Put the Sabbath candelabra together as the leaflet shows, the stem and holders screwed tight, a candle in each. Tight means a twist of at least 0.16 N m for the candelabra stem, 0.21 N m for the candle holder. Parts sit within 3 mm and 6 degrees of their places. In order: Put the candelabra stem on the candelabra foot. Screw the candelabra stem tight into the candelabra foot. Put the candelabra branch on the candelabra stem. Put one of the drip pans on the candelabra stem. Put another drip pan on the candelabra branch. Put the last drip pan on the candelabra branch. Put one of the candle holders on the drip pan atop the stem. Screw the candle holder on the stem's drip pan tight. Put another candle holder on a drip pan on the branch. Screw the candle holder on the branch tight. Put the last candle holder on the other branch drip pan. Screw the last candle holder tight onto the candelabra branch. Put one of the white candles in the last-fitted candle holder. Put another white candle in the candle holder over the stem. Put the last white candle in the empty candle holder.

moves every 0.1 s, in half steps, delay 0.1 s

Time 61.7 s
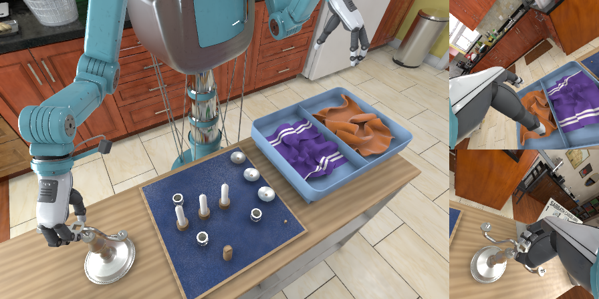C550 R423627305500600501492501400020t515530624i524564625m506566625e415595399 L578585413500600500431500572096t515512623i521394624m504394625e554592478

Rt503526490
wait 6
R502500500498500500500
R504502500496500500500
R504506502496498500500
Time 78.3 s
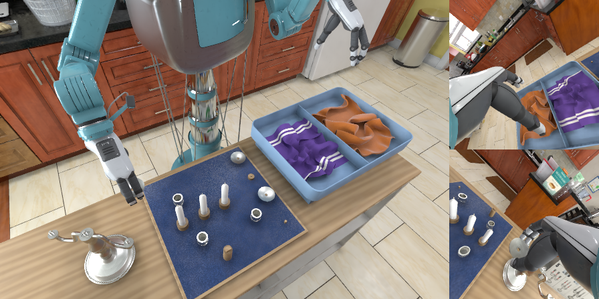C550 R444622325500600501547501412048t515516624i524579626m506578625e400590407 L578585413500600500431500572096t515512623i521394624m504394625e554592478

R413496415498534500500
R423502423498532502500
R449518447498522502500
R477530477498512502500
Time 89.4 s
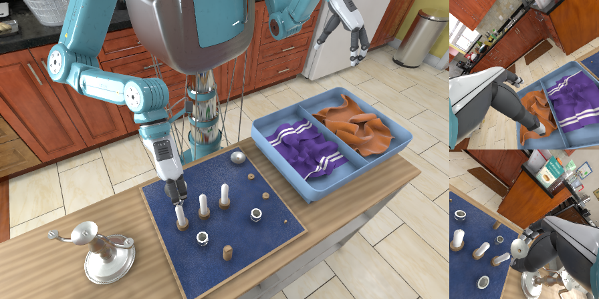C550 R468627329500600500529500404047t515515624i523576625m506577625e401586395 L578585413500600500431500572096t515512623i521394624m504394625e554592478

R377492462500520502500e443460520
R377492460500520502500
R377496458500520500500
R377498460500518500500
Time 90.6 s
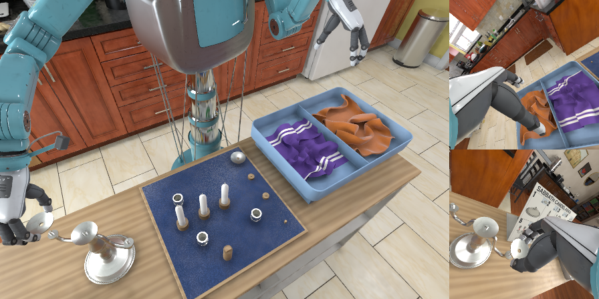C550 R401628307500600500493500400047t515515624i523576625m506577625e383573401 L578585413500600500431500572096t515512623i521394624m504394625e554591478

hold
hold
R500500500
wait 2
R502498500498500502500
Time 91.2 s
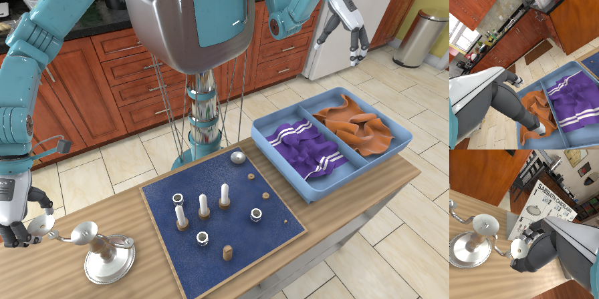C550 R401630307500600500492500400047t515515624i523576625m506577625e384573401 L578585413500600500431500572096t515512623i521394624m504394625e554591478

R506498500498500504500
hold
hold
R500500498
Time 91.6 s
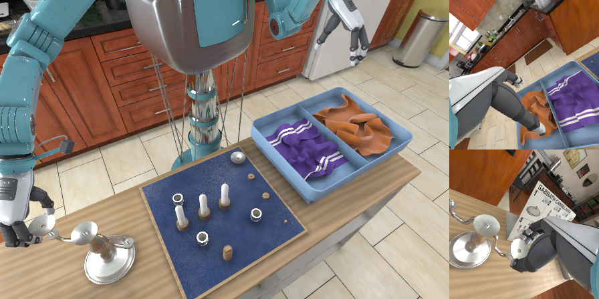C550 R402629307498600499492499400047t515515624i523576625m506577625e384573401 L578585413500600500431500572096t515512623i521394624m504394625e554591478

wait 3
R500500500
R502504498
R502508498
R502510500
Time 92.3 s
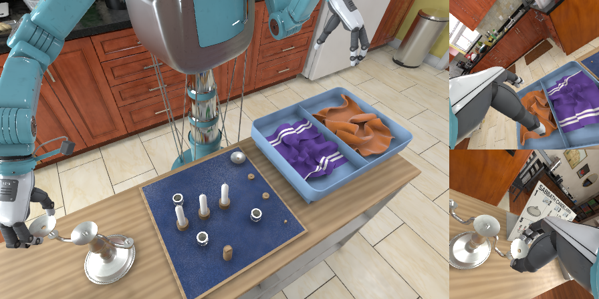C550 R402630307498600499492499400047t515515624i523576625m506577625e384574401 L578585413500600500431500572096t515512623i521394624m504394625e554591478

R502512502
R500512500
R500510498
R500510498
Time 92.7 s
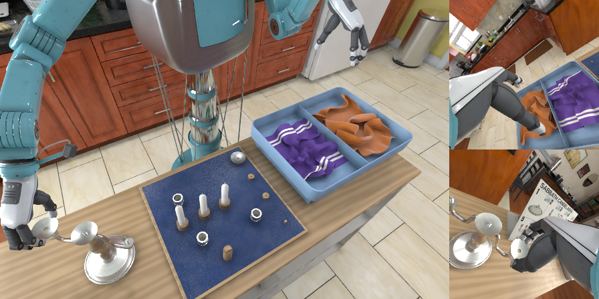C550 R402632306498600499492499400047t515515624i523576625m506577625e385574401 L578585413500600500431500572096t515512623i521394624m504394625e554591478

R500510500
R500510502
R500508502
R500506500
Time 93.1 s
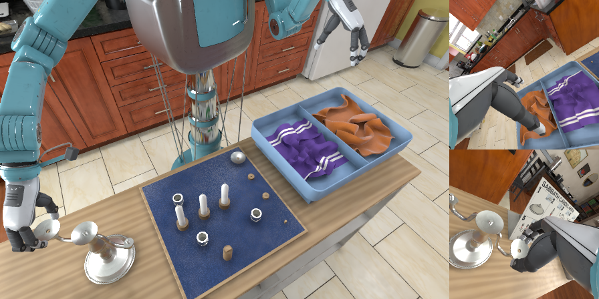C550 R402634307498600499492499400047t515515624i523576625m506577625e386575400 L578585413500600500431500572096t515512623i521394624m504394625e554591478

R500504500
R500504500
R500506500
R500506500
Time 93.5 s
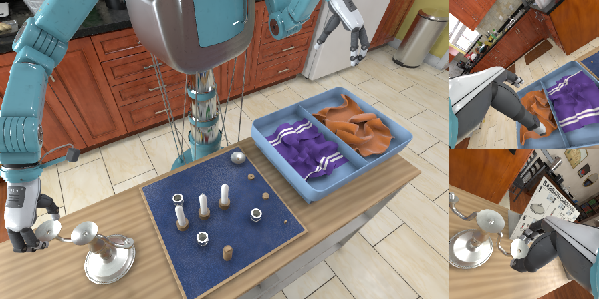C550 R402635306498600499492499400047t515515624i523576625m506577625e386576400 L578585413500600500431500572096t515512623i521394624m504394625e554591478

R500506500
R500508500
R500510500
R500510500
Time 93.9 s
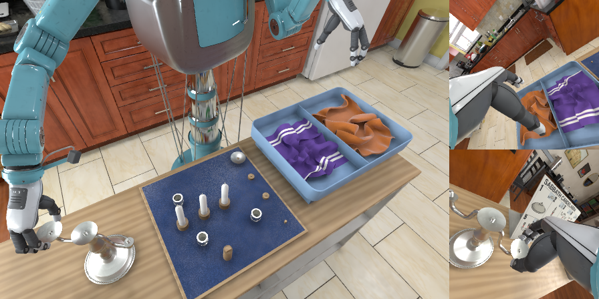C550 R402637307498600499492499400047t515515624i523576625m506577625e387576400 L578585413500600500431500572096t515512623i521394624m504394625e554591478

R500508500
hold
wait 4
Rt500503500i500499500m500498500
Rt501500500i500499500m500499500
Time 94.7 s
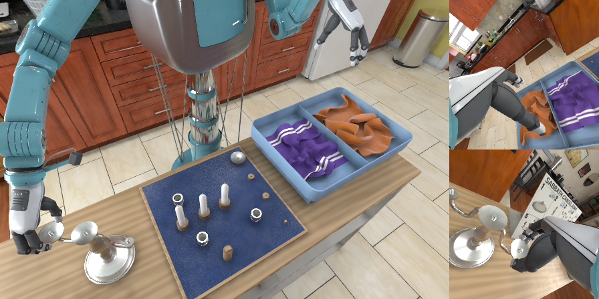C550 R402638307498600499492499400047t515515624i523576625m506577625e387577400 L578585413500600500431500572096t515512623i521394624m504394625e554591478

Rt500499500i500501500m500501500
Rt500498500i500502500m500502500
Rt500498500i500503500m500503500
Rt500497500i500503500m500503500
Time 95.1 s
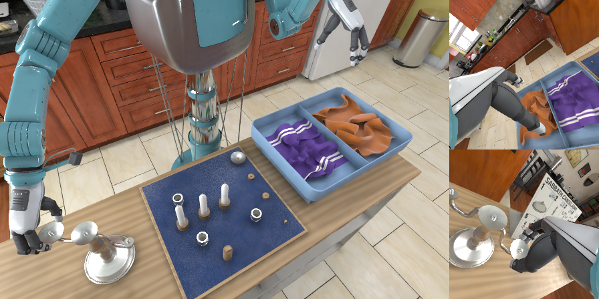C550 R402638307498600499492499400050t515513624i524577625m506579626e387577400 L578585413500600500431500572096t515512623i521394624m504394625e554591478

Rt500492500i500509500m500509500
Rt500494500
hold
hold
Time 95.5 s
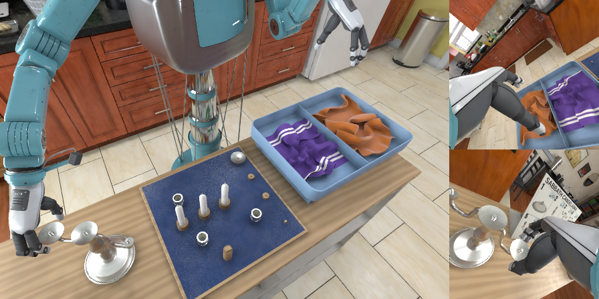C550 R402638307498600499492499400064t515507624i524585625m507586626e387577400 L578585413500600500431500572096t515512623i521394624m504394625e554591478

Ri500501500
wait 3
R500476500e488486497
R504450504
R525434518502498498500
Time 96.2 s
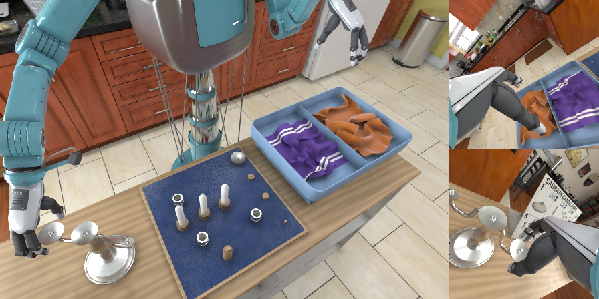C550 R402637307498600499492499400067t515506624i524587625m507588626e386576400 L578585413500600500431500572096t515512623i521394624m504394625e554592478

R549436539502498496500
R574460558502496498500
R592488568502494498500
R605502574502492500500
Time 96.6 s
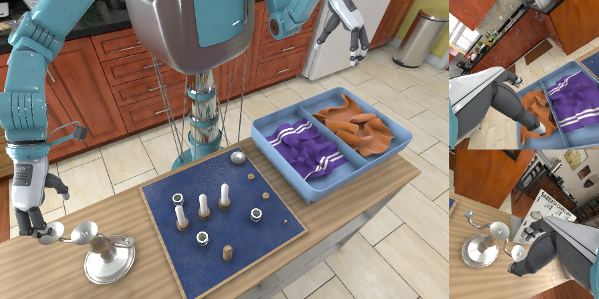C550 R411625314500600500494500400067t515506624i524587625m507588626e383574405 L578585413500600500431500572096t515512623i521394624m504394625e554592478

R607506576500492500500
R605508574500492500500e521528521
R601510570502494498500e525528514
R599514570502494498500e533534512
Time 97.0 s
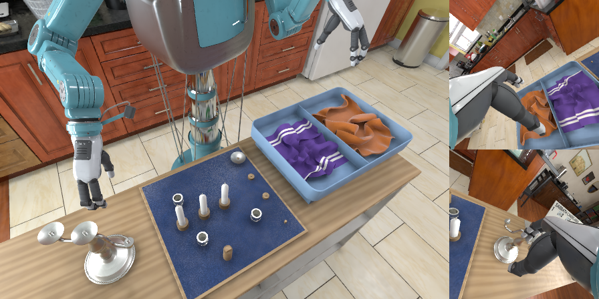C550 R433626330499600500499500400067t515506624i524587625m507588626e387581411 L578585413500600500431500572096t515512623i521394624m504394625e554591478

R601518572502494500500e541540513
R601522574500492500500e547540515
R599524574500492500500e551540519
R595528574502492500500e556540523
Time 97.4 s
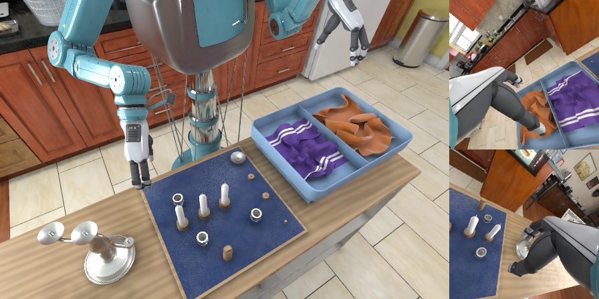C550 R452628343500600500503500400067t515506624i524587625m507588626e395589414 L578585413500600500431500572096t515512623i521394624m504394625e554592478

R595532572502494500500e560538526
R597536574500494498500e564536530
R601540574500494498500e568534532
R601542572500492500500
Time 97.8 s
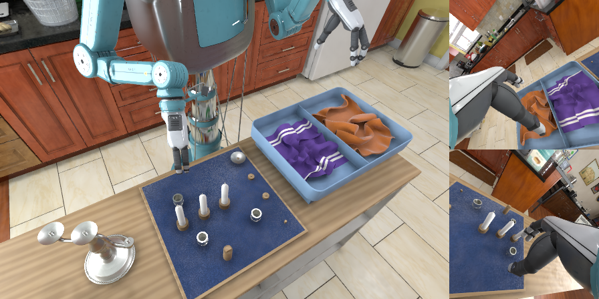C550 R475636361500600500508500400067t515506624i524587625m507588626e408597420 L578585413500600500431500572096t515512623i521394624m504394625e554592478

R601544570500492500500e572524526
R599546570502492500500e562516502
R597546570502494498500e557510476
R592546566500494498500e558508460
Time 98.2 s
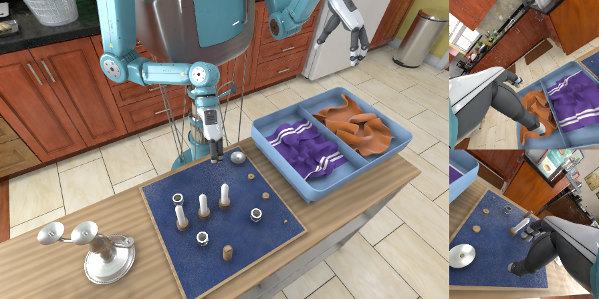C550 R494644374499600500513500401067t515506624i524587625m507588626e423602424 L578585413500600500431500572096t515512623i521394624m504394625e554592478

R582544559500494500500e560506460
R557540541e545502477
R527536520502498498500
R508524507502498498500
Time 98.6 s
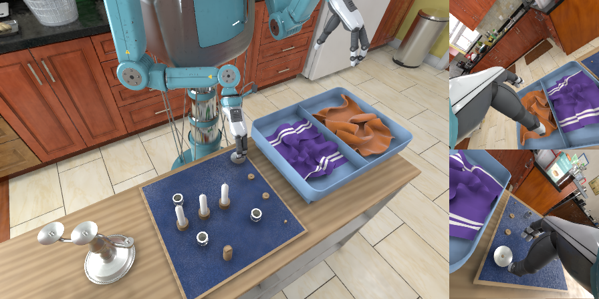C550 R513654388499600499517499402067t515506624i524587625m507588626e435603417 L578585413500600500431500572096t515512623i521394624m504394625e554592478

hold
hold
R500500500
hold
hold
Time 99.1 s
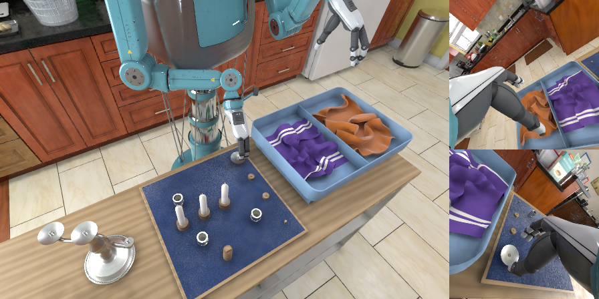C550 R514657389500600500518500402067t515506624i524587625m507588626e436603418 L578585413500600500431500572096t515512623i521394624m504394625e554592478

R498516500
R498534498t500502500i500498500m500498500
R496544498t500506500m500497499
R498544500t500502500m500498500
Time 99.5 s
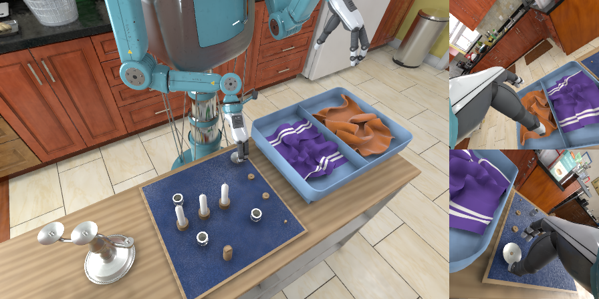C550 R514662389500600500518500402065t515507624i524587625m507587626e436603418 L578585413500600500431500572096t515512623i521394624m504394625e554592478

R498538502
R500528500
R500516498
Rt500499500
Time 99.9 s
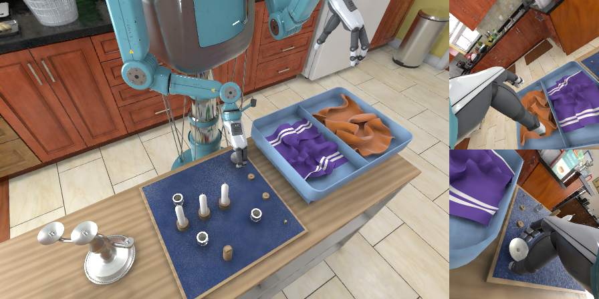C550 R513669389500600500518500402062t515509624i524586625m507586626e437604419 L578585413500600500431500572096t515512623i521394624m504394625e554592478

R500500500
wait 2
Rt500506500i500494500m500494500
Rt500511500i500489500m500489500
Rt500504500i500499500m500498499
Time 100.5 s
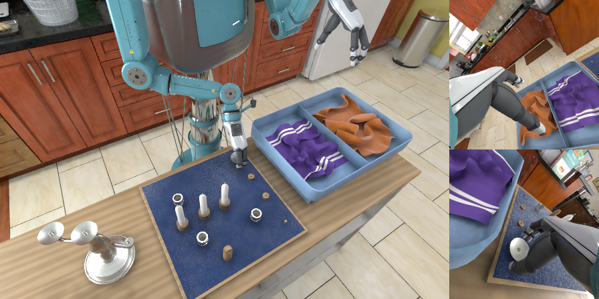C550 R513670389500600500518500402058t515510624i524583625m507583626e437604419 L578585413500600500431500572096t515512623i521394624m504394625e554592478

Rt500506500i500498500m500498499
hold
Rt500506500i500497500m500497500
hold
Ri500497500
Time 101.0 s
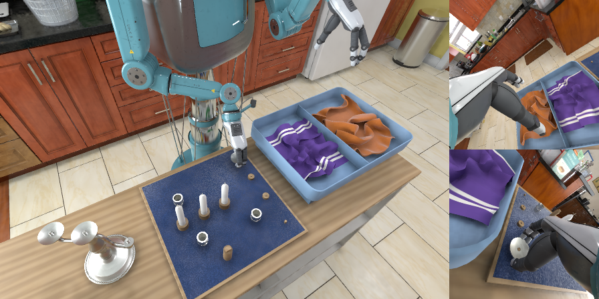C550 R513670389500600500518500402049t515516625i524580626m507579625e437604419 L578585413500600500431500572096t515512623i521394624m504394625e554592478

Rm500498500
hold
Rt501505499
R500488500
R500466498
R481450483500504500500
R451450457500512500500e455494479
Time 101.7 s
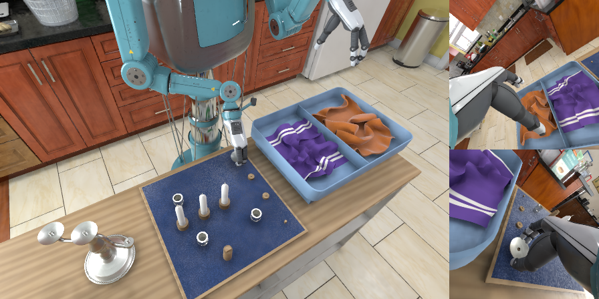C550 R513666389500600500518500402048t515516624i524579626m507579625e437604418 L578585413500600500431500572096t515512623i521394624m504394625e554592478

R426456438500518500500e442490472
R413458429500522500500e438488474
R409460427500524502500e438484476
R409464425500524502500e442482476
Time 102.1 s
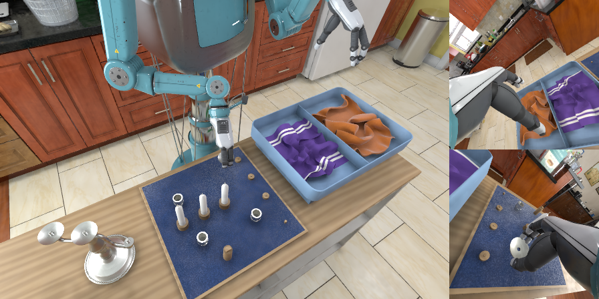C550 R500656377501600500506500400048t515516624i524579626m507579625e425602414 L578585413500600500431500572096t515512623i521394624m504394625e554592478

R413464421500524500500e446478473
R415460417500524500500e452476471
R418458413500524502500e460476468
R424458411500524502500e468478466
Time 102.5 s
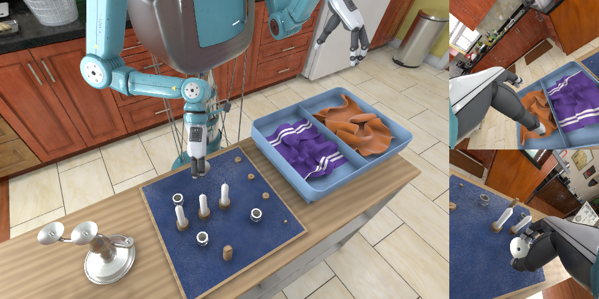C550 R481648361501600501489501401048t515516624i524579626m507579625e413597408 L578585413500600500431500572096t515512623i521394624m504394625e554591478

R428458408500524500500e476478461
R432456404498524500500e481476459
R436456400498524502500
R442458399500524502500
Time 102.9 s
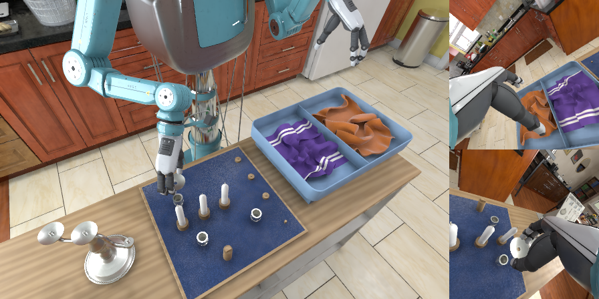C550 R466639341501600501472501404048t515516624i524579626m507579625e408592400 L578585413500600500431500572096t515512623i521394624m504394625e554592478

R448460397500524500500
R449462395498524500500
R452464397498524500500e518476443
R454466401500522500500
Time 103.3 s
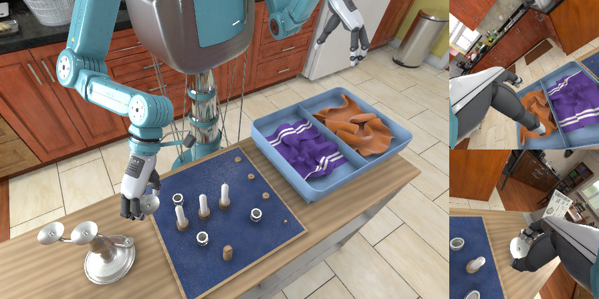C550 R454631319500600501455501411048t515516624i524579626m506579625e410588390 L578585413500600500431500572096t515512623i521394624m504394625e554592478

R461482422500518502500
R477512457498512502500
R491524485
R498516496
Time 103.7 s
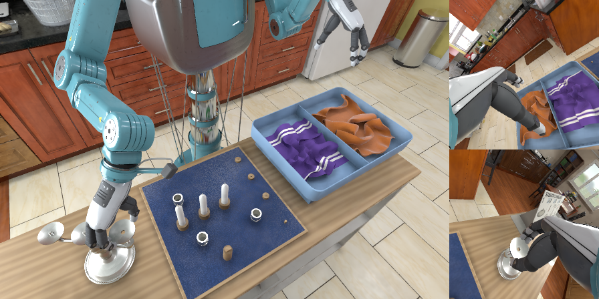C550 R446627303500600501444501417048t515516624i524579626m506579625e414584381 L578585413500600500431500572096t515512623i521394624m504394625e554592478

hold
hold
hold
hold
R502500504
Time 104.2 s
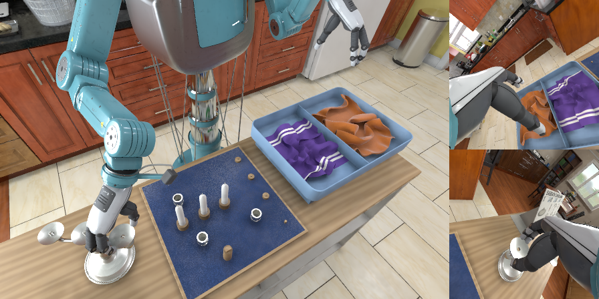C550 R446630302500600500443500418048t515516624i524579626m506579625e415585381 L578585413500600500431500572096t515512623i521394624m504394625e554592478

R504502506500500502500
R504506506498500504500
R502510504
R500512502
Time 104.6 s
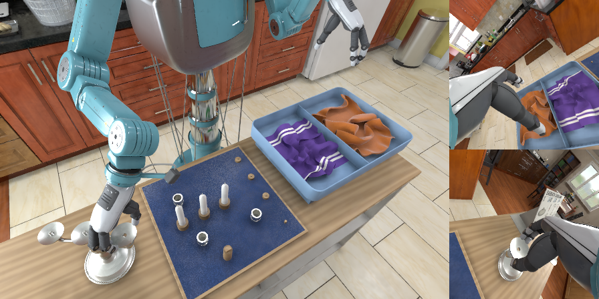C550 R446630303498600500443499418048t515516624i524579626m506579625e415585382 L578585413500600500431500572096t515512623i521394624m504394625e554592478

R500512500t499505500m500497499
R500512500
R500512498
R498510498
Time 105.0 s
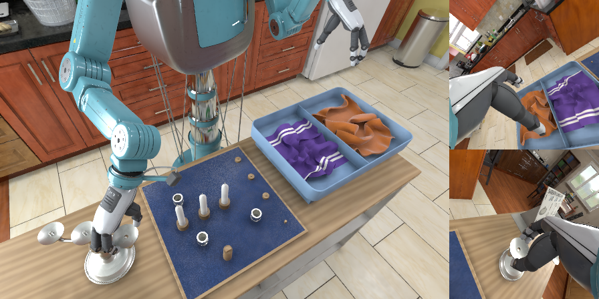C550 R446633303498600499443498418048t515516624i524579626m506579625e416586382 L578585413500600500431500572096t515512623i521394624m504394625e554592478

R498506498
R500506500
hold
R502504500
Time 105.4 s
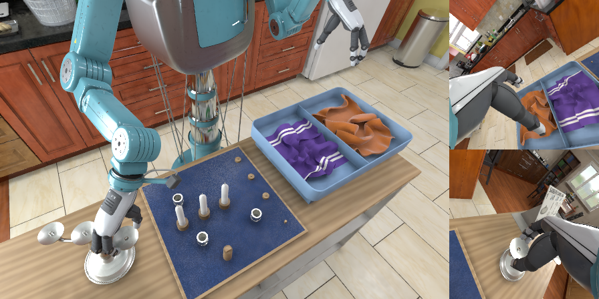C550 R446635303498600499443498418048t515516624i524579626m506579625e416586382 L578585413500600500431500572096t515512623i521394624m504394625e554592478

R500504500
R500506500
R500506500
R500506500
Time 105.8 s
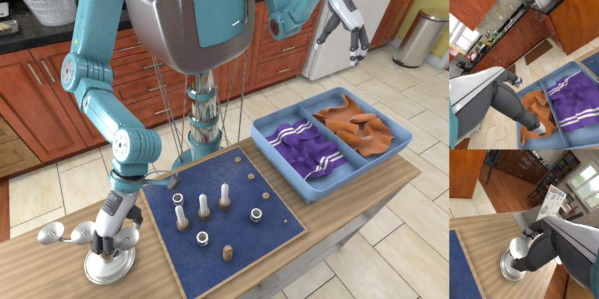C550 R446636303498600499443498418048t515516624i524579626m506579625e416586383 L578585413500600500431500572096t515512623i521394624m504394625e554592478

R500508500
R500510500t501505500
R500510500
R500508500
